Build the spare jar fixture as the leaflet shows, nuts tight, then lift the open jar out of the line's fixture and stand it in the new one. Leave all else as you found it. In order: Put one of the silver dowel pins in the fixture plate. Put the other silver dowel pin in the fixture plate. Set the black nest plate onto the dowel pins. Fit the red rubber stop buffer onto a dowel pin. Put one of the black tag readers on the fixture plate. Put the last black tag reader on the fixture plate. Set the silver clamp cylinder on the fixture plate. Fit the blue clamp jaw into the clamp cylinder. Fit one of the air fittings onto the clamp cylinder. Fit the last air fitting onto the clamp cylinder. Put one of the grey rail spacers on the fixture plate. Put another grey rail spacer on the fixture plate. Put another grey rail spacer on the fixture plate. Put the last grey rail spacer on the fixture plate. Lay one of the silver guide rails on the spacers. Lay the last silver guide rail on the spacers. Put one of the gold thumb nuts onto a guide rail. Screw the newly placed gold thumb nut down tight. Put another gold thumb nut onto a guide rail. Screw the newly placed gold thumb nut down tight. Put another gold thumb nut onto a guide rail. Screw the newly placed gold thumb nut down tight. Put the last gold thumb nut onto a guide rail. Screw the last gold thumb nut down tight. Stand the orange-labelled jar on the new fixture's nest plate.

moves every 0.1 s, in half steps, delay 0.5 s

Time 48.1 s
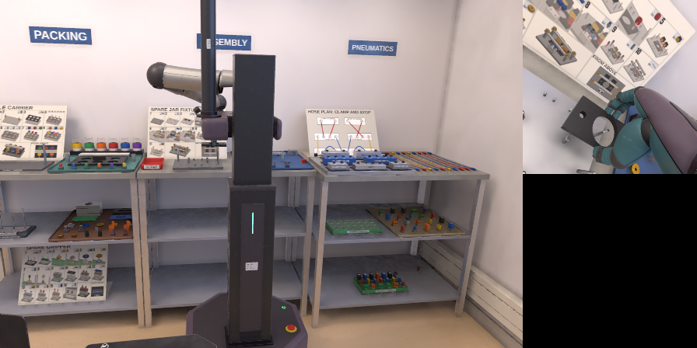C515 R437593739500600500485500599052t516512624i524579625m506579625r490542556l478542551e401509643

hold
R502506498
hold
hold
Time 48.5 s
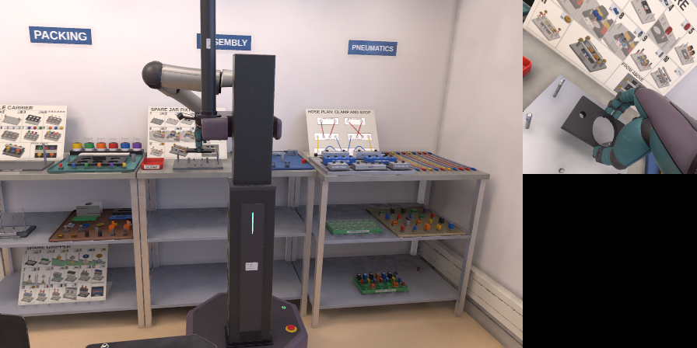C515 R425602733500600500485500599052t516512624i524579625m506579625r490543556l478542551e401512634

R502498498
hold
R502502498500500498500
R502506500499500496500
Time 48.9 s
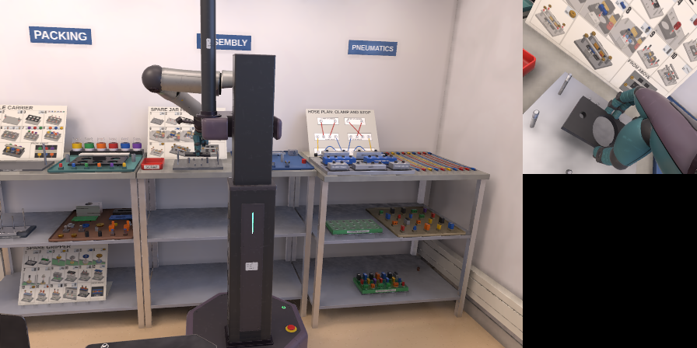C515 R424605733500600500485500599052t515512624i524579625m506579625r490543556l478542551e401514634

R502510500
R502512500
R502512498
R502512498
R502512498
R502514498
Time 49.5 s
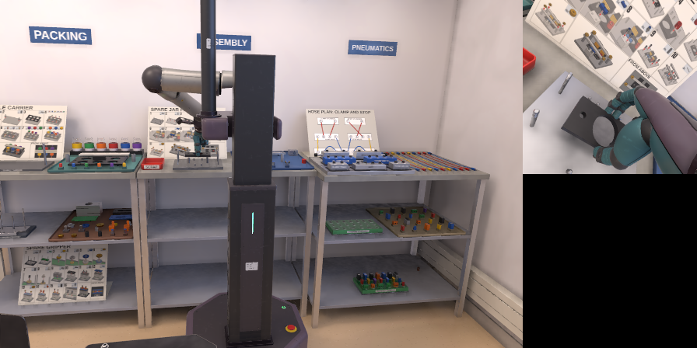C515 R424605733501600499484501599052t515512624i524579625m506579625r490543556l478542551e401514634

R502514498
R502514498
R502514498
R502512498
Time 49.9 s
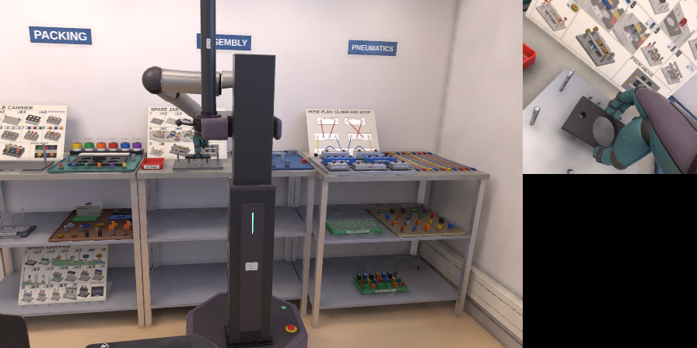C515 R424608733502600499484501599052t515512624i524579625m506579625r490543556l478542551e401516634

R502512498
R502512498
R502512498
R502512498
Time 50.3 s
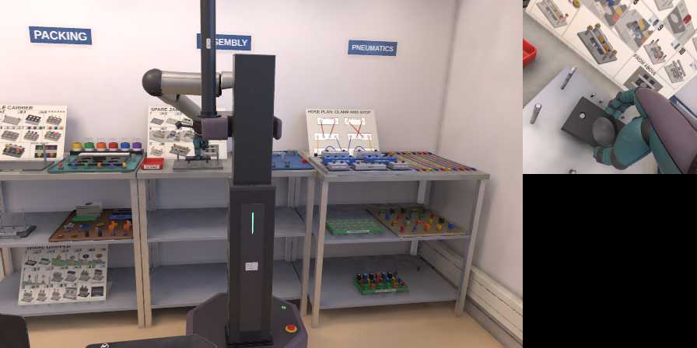C515 R424610733502600499484501599052t515512624i524579625m506579625r490543556l478542551e401518634

R502508498
hold
hold
R502500498
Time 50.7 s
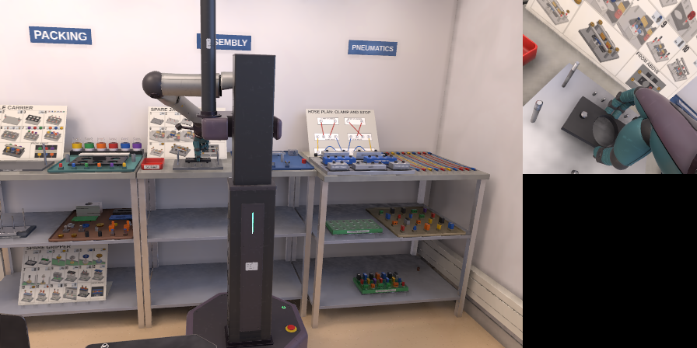C515 R424612733502600499484501599052t515512624i524579625m506579625r490543556l478542551e401520635

hold
hold
R502498498t501516498i499492499m500493498
R502496498t500499500i500499500m500499500
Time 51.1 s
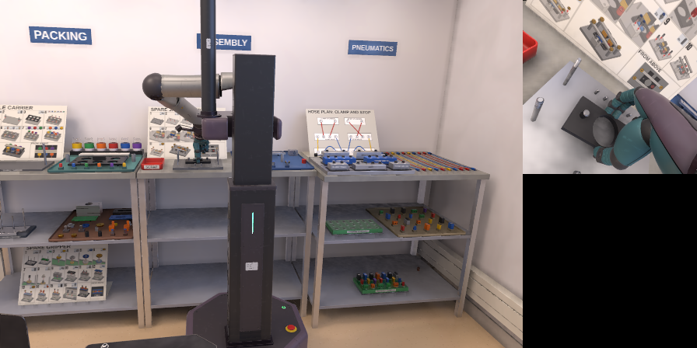C515 R424614733502600499485501599052t515512624i524579625m506579625r490543556l478542551e401522635

Rt500498500i500502500m500502500
R502494498t500496500i500504500m500504500
R502484498t500492500i500510500m500510500r500499502l500499501
R502466498t500493500m500508500r500499504l501498505
R502432498t500497500i500504500m500504500l500499504
R512402502t500508500i500493500m500493500r500498508l501499507
R551394510500498500500t500513500i500488500m500488500
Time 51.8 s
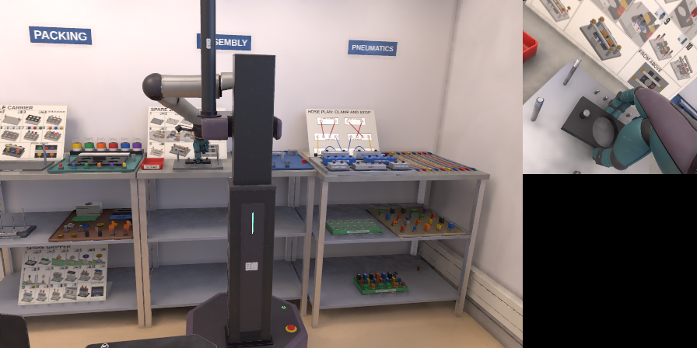C515 R424614733502600499485501599058t515509624i524582625m506582625r490543556l478542551e401521635

R598408519500496500500t500512500i500488500m500488500
R641440528500496500500t500510500i500495500m500495500
R665468532500494502500t500503500i500495500m500496500e498548615
R677486535500494502500t500502500i500497500
